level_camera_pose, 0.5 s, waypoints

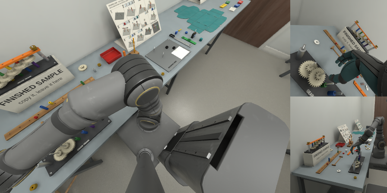R -369 426 12, -1 100 0, -79 -1 61, 37, tips 13 14 104, 20 65 106, 5 64 106. Base. Camera 551, 0 90 44, 100 0 0
R408607253499600500421499561037t500500500i500500500m500500500 B500500500

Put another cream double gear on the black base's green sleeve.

R398603306499600500424500564037t500499500i500501500
